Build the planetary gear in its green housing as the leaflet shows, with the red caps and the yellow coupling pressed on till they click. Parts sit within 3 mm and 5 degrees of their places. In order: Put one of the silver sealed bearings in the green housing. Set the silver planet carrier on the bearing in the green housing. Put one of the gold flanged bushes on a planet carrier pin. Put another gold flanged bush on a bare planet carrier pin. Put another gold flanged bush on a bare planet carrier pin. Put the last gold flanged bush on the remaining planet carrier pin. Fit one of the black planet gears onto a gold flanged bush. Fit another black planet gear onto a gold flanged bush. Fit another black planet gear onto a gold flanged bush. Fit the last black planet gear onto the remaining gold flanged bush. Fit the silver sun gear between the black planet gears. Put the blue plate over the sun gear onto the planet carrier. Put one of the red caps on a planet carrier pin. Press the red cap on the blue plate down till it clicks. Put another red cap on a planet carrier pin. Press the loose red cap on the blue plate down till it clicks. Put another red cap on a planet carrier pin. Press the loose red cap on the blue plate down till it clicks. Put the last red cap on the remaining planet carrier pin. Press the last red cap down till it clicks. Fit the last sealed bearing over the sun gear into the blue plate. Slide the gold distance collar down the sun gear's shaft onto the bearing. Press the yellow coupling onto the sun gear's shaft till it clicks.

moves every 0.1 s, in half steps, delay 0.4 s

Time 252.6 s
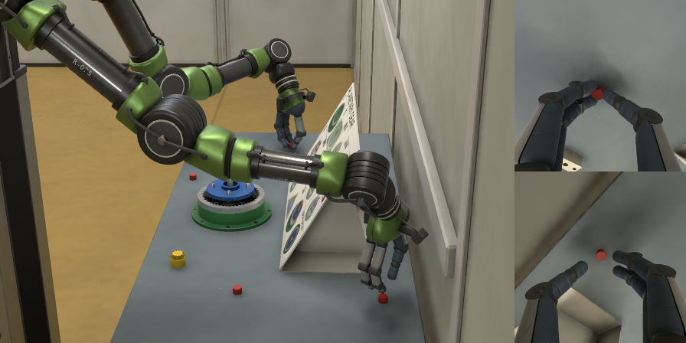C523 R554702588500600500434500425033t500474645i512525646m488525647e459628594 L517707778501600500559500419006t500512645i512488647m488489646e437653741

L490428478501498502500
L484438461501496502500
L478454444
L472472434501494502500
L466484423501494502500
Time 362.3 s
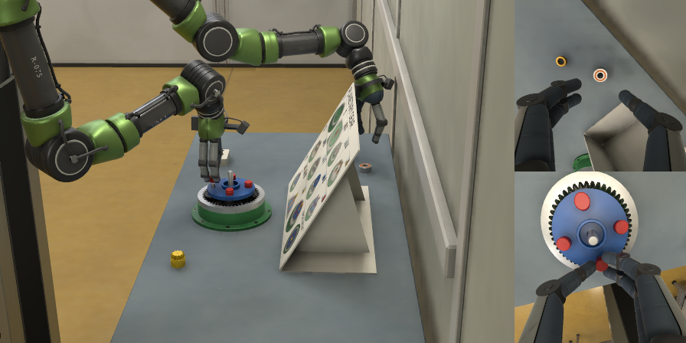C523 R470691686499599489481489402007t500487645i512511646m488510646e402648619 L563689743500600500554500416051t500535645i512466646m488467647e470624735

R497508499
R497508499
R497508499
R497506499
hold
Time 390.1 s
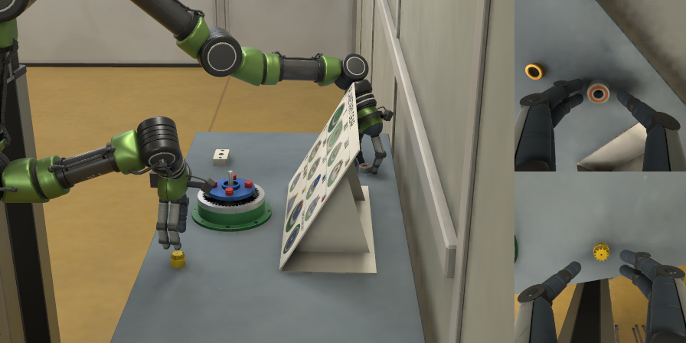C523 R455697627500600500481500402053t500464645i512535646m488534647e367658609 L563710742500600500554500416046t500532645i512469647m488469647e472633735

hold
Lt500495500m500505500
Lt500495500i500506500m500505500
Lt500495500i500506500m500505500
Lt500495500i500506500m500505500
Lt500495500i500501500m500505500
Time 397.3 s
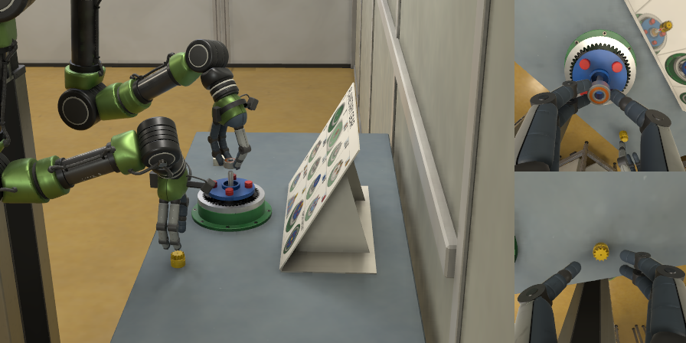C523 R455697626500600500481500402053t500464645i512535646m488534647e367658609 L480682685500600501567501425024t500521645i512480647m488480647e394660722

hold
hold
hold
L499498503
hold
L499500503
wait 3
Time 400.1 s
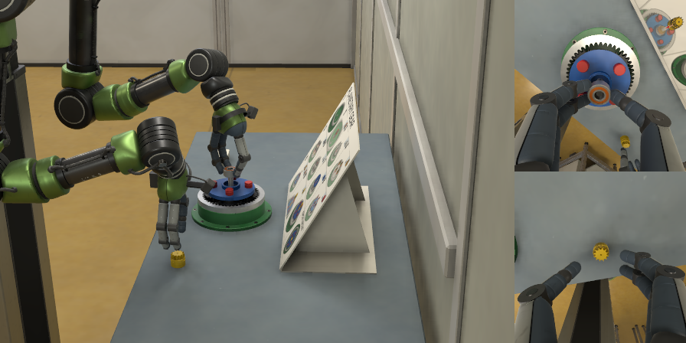C523 R455697626500600500481500402053t500464645i512535646m488534647e367658609 L480686685500600501567501426024t500521645i512480647m488480647e392660723

L498516501
L499512503
L499510503
L499508503
L498508501
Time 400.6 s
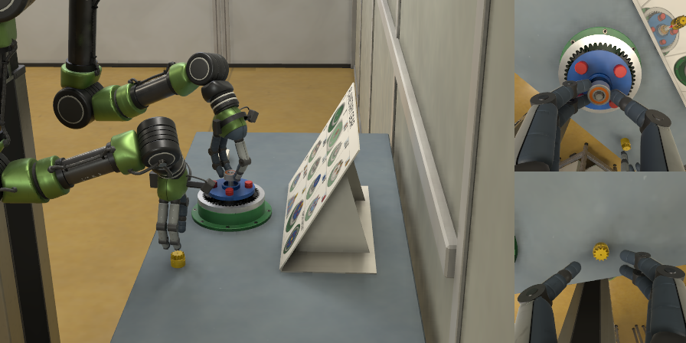C523 R455697626500600500481500402053t500464645i512535646m488534647e367658609 L480689685500600501567501425024t500521645i512480647m488480647e391659723

L497508499
L497508499
hold
hold
hold
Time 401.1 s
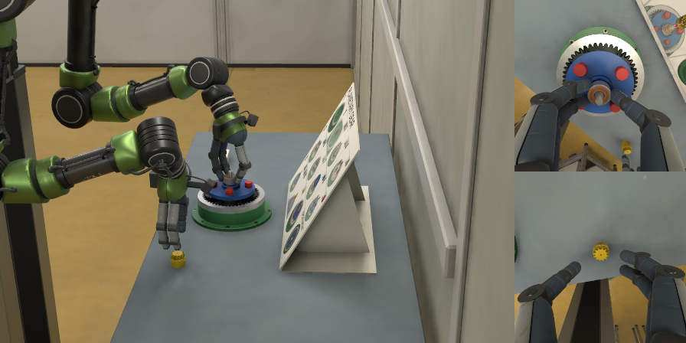C523 R455697626500600500481500402053t500464645i512535646m488534647e367658609 L480691685500600501567501426024t500521645i512480647m488480647e390659724

hold
Lt500496499i500504499m500504499
Lt500499500i500500501m500500501
Lt500501500i500498500m500498500
Lt500502500i500497500m500497500
Lt500503500i500496500m500496500
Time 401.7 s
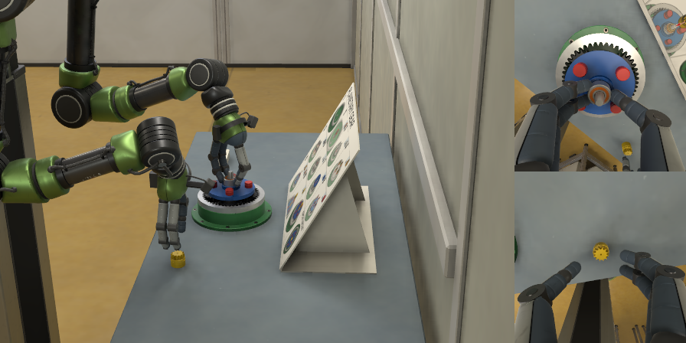C523 R455697626500600500481500402053t500464645i512535646m488534647e367658609 L480692685500600501567501426024t500521645i512480646m488481646e390659724

Lt500503499i500495500m500495500
hold
Lt500502500m500497500
hold
hold
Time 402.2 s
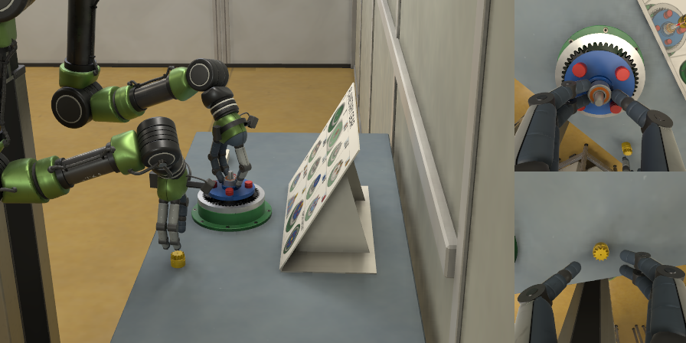C523 R455697626500600500481500402053t500464645i512535646m488534647e367658609 L480692685499600501567501426030t500525645i512477646m488478646e390659724

L498490501t500501500i500499500m500499500
L498480501t500502500i500498500m500498500
L498466501
L498458501t500502500i500497500m500497500
L498452501i500498500
L499454504t500502500i500498500m500497500
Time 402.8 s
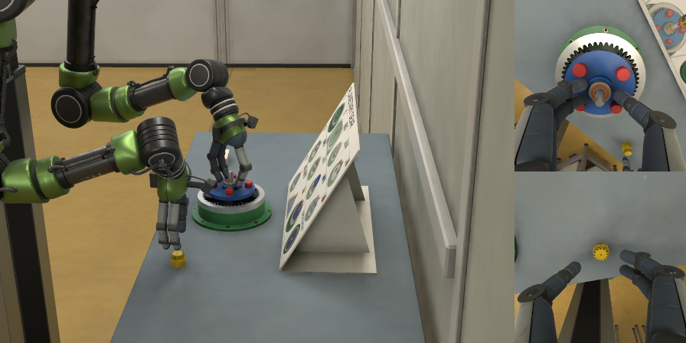C523 R455697626500600500481500402053t500464645i512535646m488534647e367658609 L480691685500600501567501425037t500528645i512474646m488474646e390659724

L503462514
L507472525t500502500i500498500m500498500
L511482536t500502500
L511488543t500503500i500497500m500498500
L513494548
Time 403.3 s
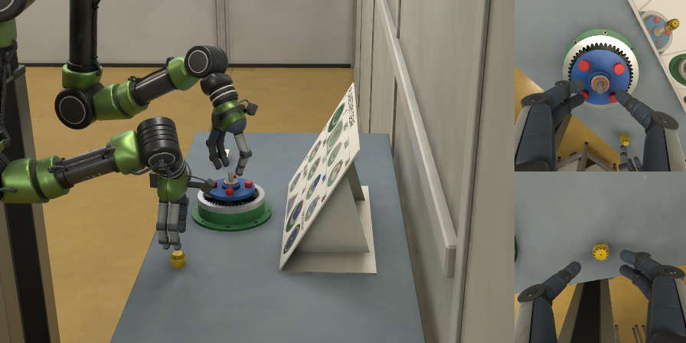C523 R455697626500600500481500402053t500464645i512535646m488534647e367658609 L480683685500600501567501426043t500530645i512471646m488470646e393660723

L515496554t500503500i500496500m500497500
L520496565m500497500
L521496575t500504500i500496500m500496500
L524498583
L528500588t500504500i500496500m500496500
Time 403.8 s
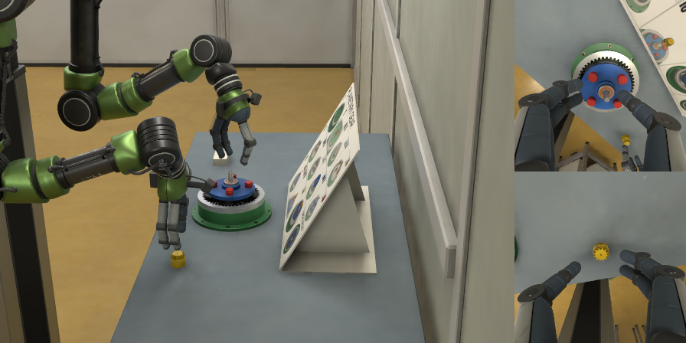C523 R455697626500600500481500402053t500464645i512535646m488534647e367658609 L483681694500600501567501426048t500533645i512468646m488468646e394660720

L529502592t500503500m500496500
L532504593500502500500t500504500i500496500m500496500
L535504591t500504500i500496500m500496500
L537506591500504500500t500504500i500496500m500496500
L543506589502504499500t500504500i500496500m500496500
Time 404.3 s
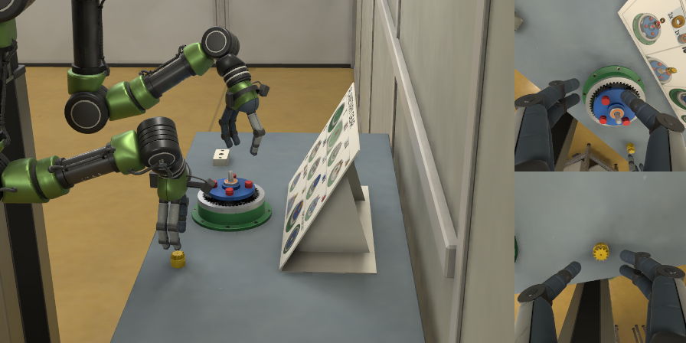C523 R455697626500600500481500402053t500464645i512535646m488534647e367658609 L488680708500600501567501426057t500538645i512463646m488464646e397660718

L547508587502506499500t500504500i500496500m500496500
L550510590t500504500i500496500m500495500
L554512591500506500500t500503500i500496500
L559514591499506498500t500505500i500495500m500495500
L564516589499506498500
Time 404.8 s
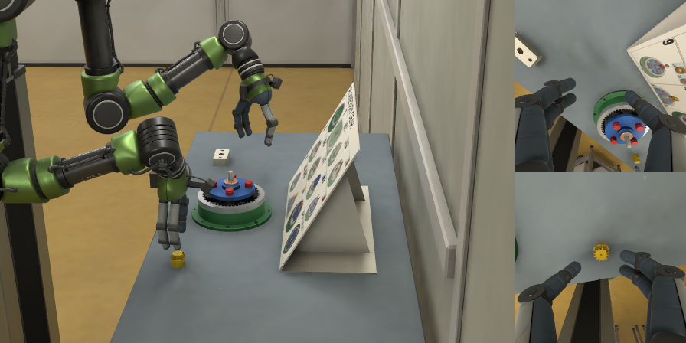C523 R455697626500600500481500402053t500464645i512535646m488534647e367658609 L495682726500600500565500424068t500543645i512458646m488458646e407661718

L569518585t500505500i500495500m500495500
L577520578502504499500
L586522567502504499500t500505500i500494500m500495500
L593524558t500503500i500497500
L596528548501504497500t500506500i500495500m500494500
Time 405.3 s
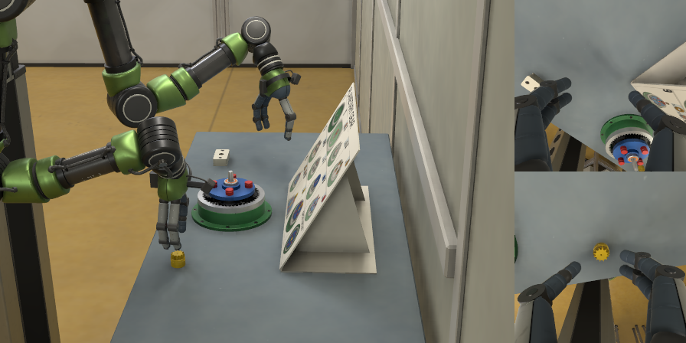C523 R455697626500600500481500402053t500464645i512535646m488534647e367658609 L509685745500600500562500421081t500550645i512452646m488452647e424659726

L598530541t500503500m500496500
L599532532t500505500i500494500m500495500
L598530524i500496500
L592528520t500505500i500495500m500496500
L585526516m500496500
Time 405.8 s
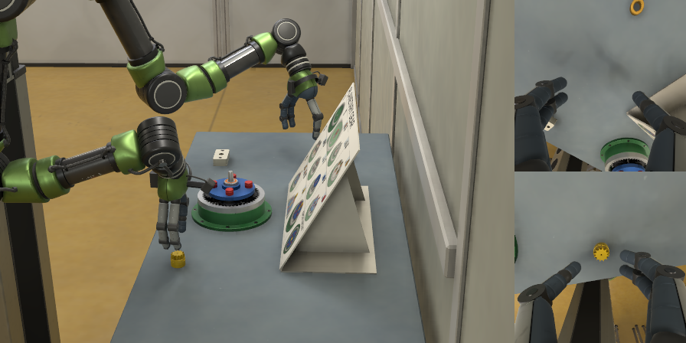C523 R455697627500600500481500402053t500464645i512535646m488534647e367658609 L527691757500600500560500420094t500556645i512446647m488445647e441653734

L574524516500502500500t500504500i500497500m500496500
L564520513t500503500i500497500m500497500
L553516512m500498500
L544512510501500497500t500502500i500498500m500498500
L532508507t500501500
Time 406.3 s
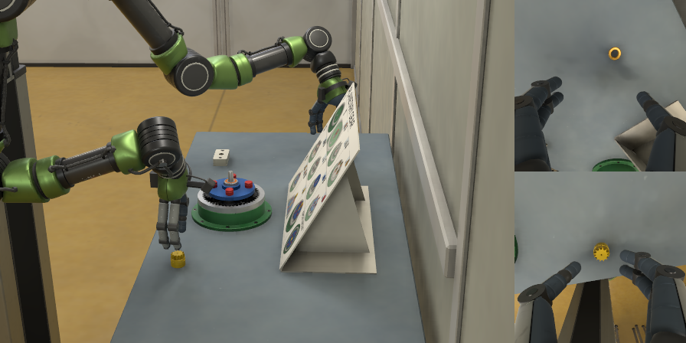C523 R455697627500600500481500402053t500464645i512535646m488534647e367658609 L544696761500600500559500420104t500561645i512440647m488440647e454646739

L522504503
L513500502
hold
L502498499
hold
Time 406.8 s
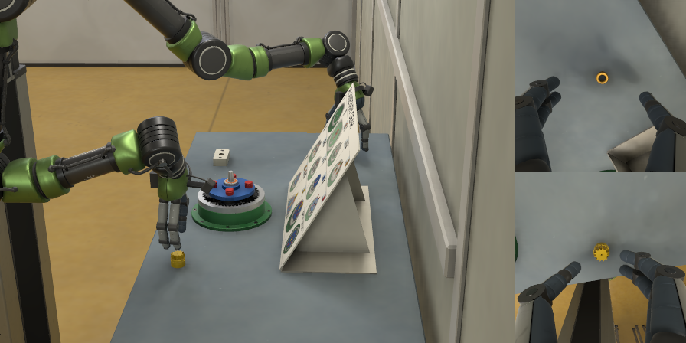C523 R455697627500600500481500402053t500464645i512535646m488534647e367658609 L555700763500600500559500419110t500564645i512437647m488437647e465636743

hold
hold
hold
hold
L497496497
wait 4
Lt500502500i500498500m500498500
Lt500505500i500494500m500495500
Lt500509500i500491500m500491500
